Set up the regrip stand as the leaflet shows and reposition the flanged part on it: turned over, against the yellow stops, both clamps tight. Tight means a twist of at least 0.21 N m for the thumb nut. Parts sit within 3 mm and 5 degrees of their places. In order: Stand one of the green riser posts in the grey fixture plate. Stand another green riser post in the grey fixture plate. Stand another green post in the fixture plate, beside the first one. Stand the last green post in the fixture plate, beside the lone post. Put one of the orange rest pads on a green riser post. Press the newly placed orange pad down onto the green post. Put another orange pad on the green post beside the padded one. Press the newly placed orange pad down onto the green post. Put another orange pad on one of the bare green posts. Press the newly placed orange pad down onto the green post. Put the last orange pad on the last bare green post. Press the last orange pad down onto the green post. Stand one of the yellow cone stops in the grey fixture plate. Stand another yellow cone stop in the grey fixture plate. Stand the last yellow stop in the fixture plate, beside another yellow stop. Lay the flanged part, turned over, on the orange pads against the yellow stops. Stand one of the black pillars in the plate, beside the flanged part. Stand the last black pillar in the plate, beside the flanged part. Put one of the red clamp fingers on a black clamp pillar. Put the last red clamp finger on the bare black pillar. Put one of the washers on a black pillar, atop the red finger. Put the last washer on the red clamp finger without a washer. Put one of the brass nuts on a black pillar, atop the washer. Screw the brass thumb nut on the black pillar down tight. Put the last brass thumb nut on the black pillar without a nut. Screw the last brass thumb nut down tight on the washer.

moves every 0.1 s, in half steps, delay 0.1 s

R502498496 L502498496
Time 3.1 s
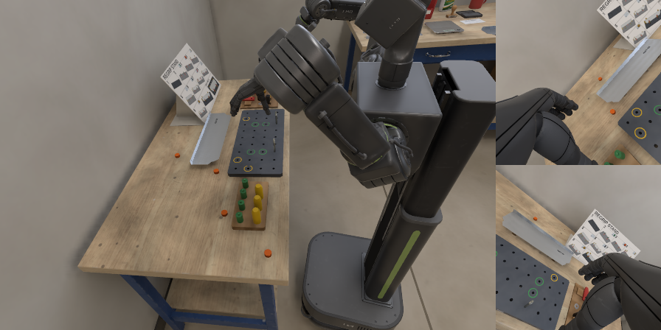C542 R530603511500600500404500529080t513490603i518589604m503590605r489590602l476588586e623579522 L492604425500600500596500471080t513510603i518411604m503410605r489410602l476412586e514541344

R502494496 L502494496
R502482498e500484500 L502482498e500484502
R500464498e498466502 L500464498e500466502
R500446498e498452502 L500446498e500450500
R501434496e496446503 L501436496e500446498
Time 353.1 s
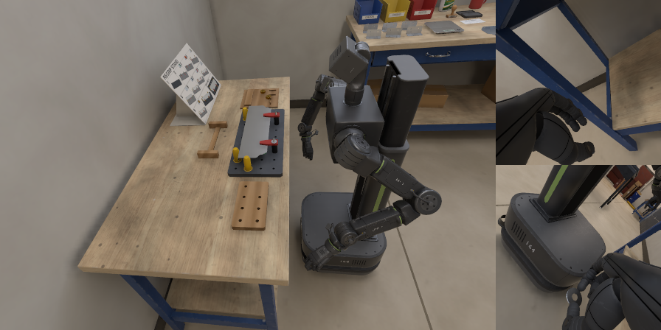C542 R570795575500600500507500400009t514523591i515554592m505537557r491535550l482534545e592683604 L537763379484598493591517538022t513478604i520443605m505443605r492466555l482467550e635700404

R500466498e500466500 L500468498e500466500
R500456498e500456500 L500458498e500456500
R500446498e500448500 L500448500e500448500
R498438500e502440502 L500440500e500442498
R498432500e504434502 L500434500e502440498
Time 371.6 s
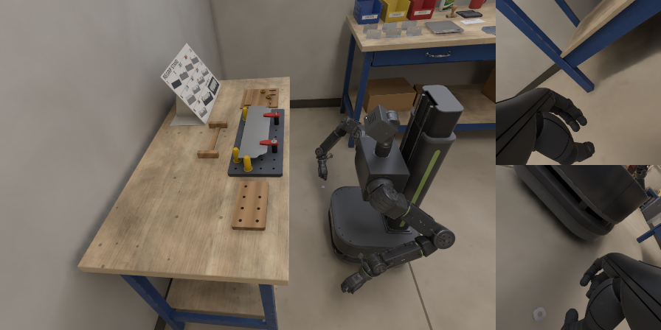C542 R604869598500600500499500400021t514516590i514563591m506537562r492534555l482533550e638763611 L584842386484598493591517538022t513478604i520443605m505443605r492466555l482467550e682779412

R500552500e500552500 L500552500e500552500
R500548500e500550502 L500550500e500552498
R500544500e501546504 L500544500e502550498
R500536500e503538504 L500536498e502544496
R500526500e502528502 L500528498e502532498
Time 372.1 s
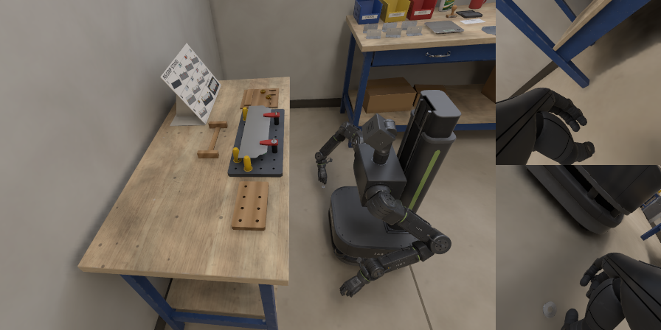C542 R604881598500600500499500400021t514516590i514563591m506537562r492534555l482533550e638774611 L584853386484598493591517538022t513478604i520443605m505443605r492466555l482467550e682790412

R500514500
hold
L500504500
hold
hold
R500520500
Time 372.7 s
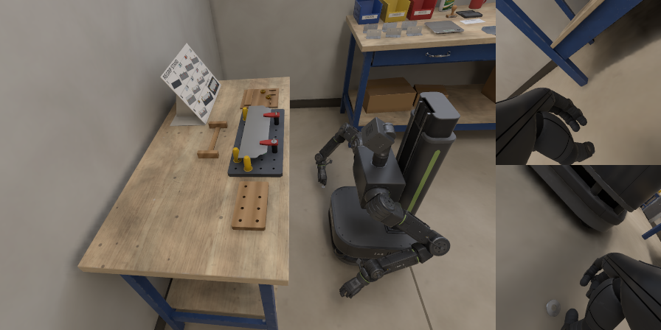C542 R604883598500600500499500400021t514516590i514563591m506537562r492534555l482533550e638777612 L584856386484598493591517538022t513478604i520443605m505443605r492466555l482467550e682794412

R502540502498500502500
R502552502
R502552502
R502546500
R500540500502502500500
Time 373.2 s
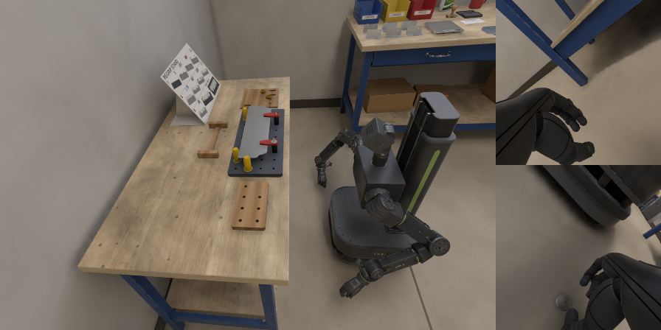C542 R604891599500600499499499400021t514516590i514563591m506537562r492534555l482533550e637784609 L584856386484598493591517538022t513478604i520443605m505443605r492466555l482467550e682794412

R500526500
hold
hold
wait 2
R502506500
R502510500
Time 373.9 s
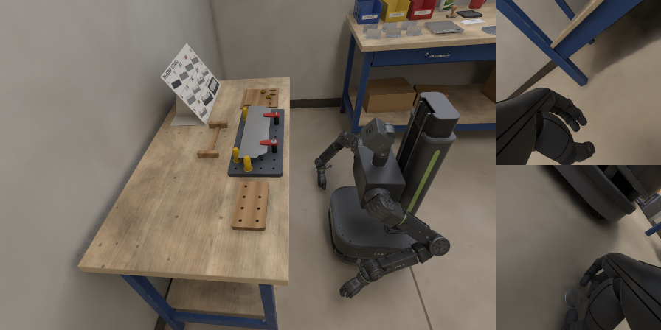C542 R605896599500600500498500400021t514516590i514563591m506537562r492534555l482533550e636789606 L584856386484598493591517538022t513478604i520443605m505443605r492466555l482467550e682794412

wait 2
R500502500
hold
Ri500499501
hold
Rt500505500i500496501
Ri500496501
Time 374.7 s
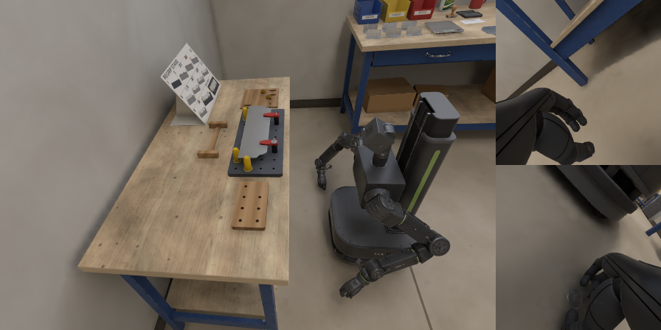C542 R605897598500600499498499400021t514516590i514563591m506537562r492534555l482533550e636790605 L584856386484598493591517538022t513478604i520443605m505443605r492466555l482467550e682794412

Ri500495500
Ri501495500
Rt501501500i501495500
Rt501502500i501496500
Ri500496501
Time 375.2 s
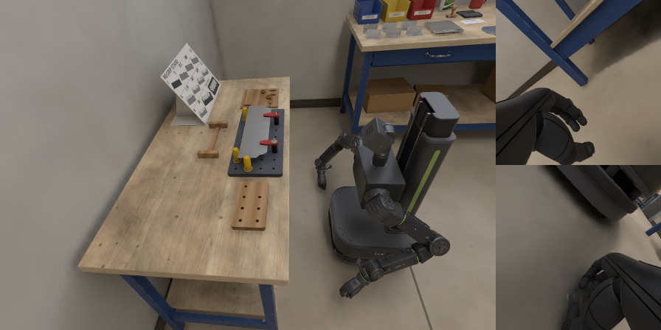C542 R605897598500600499498499400013t514521590i514557591m506537562r492534555l482533550e636790605 L584856386484598493591517538022t513478604i520443605m505443605r492466555l482467550e682794412

Rt500503501i500496501
Ri500496501
Rt500502500i500498500
Rt500501499i500498499m500500499
Rt500504498i501495498m500500497r500500498l501500498
R500498502
R500492502t500505498i501494498m500500497r500500497
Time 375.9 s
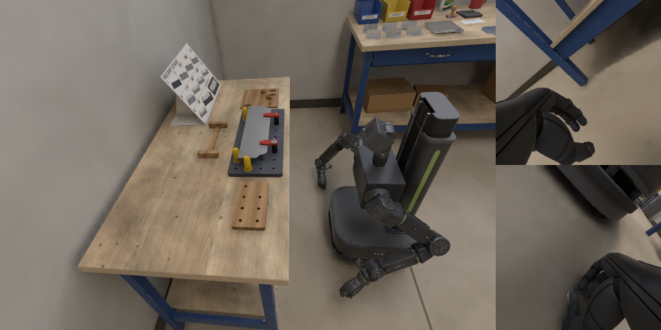C542 R605897599500600500498500400010t514523591i515555591m506537562r492534555l482533550e636790605 L584856386484598493591517538022t513478604i520443605m505443605r492466555l482467550e682794412

R500486500m500500497l501500498
R500480500r500500498
R500472500m500500497r500500498l500500498
R500464500
R500454500m500500498r500500498l500500498
